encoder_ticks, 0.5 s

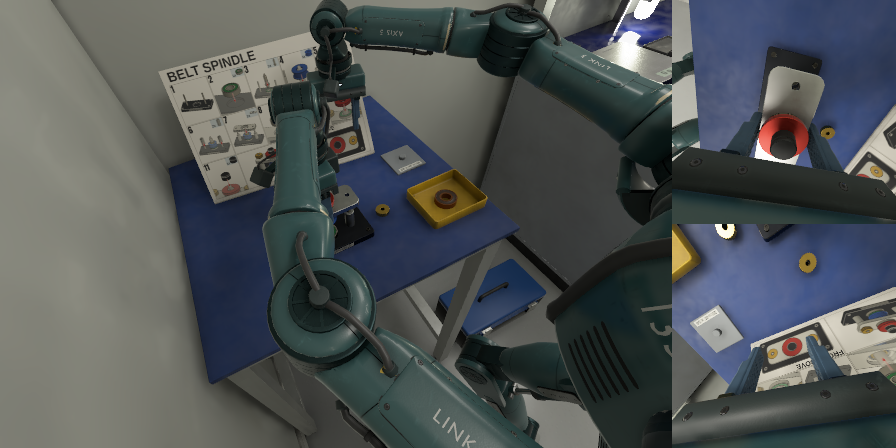R joints 101 29 -96 49 -83 95 -111, 616 -280 123, 2 0 -100, 76 65 2, 58. L joints 96 -8 -88 47 -86 95 -69, 540 -69 99, 0 -1 -100, 83 -56 0, 58. Torso joints 330. Base. Camera 259 245 545, 40 -50 -77, -85 -51 -11
3198,2381,961,2608,1107,3132,789,58,3143,1958,1050,2579,1071,3127,1261,58,330,0,0,2048

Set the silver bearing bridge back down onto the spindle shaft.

3198,2382,961,2611,1107,3132,791,58,3137,1965,1048,2591,1068,3122,1265,48,330,0,0,2048
